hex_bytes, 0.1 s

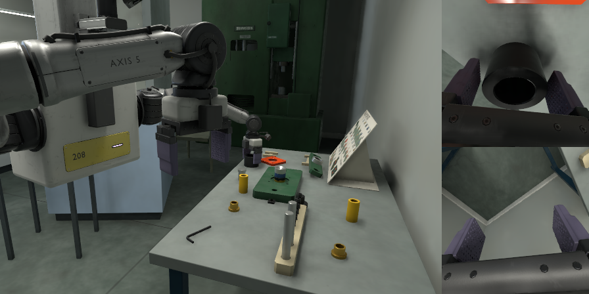R -39 150 484, 0 100 0, 75 0 66, 94. L 154 432 1415, -1 100 0, 42 0 -91, 88. Base. Camera 1288, 0 26 97, 100 -1 0

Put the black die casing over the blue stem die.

8008008008008008000007FF7FE8058008008007D8800800800
